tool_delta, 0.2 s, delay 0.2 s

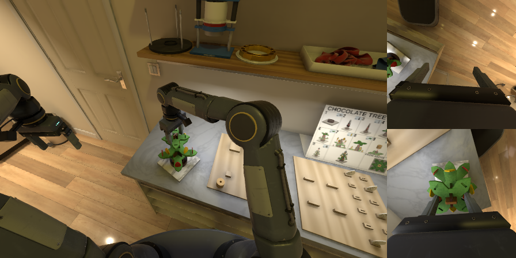R -81 512 457, 1 100 0, -64 1 -77, 63. L -473 423 334, 0 100 0, -100 0 -3, 110. Base. Camera 1586, 0 71 70, 100 0 0

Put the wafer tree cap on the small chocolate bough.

R500500498500500500513 L500500500 B500500500
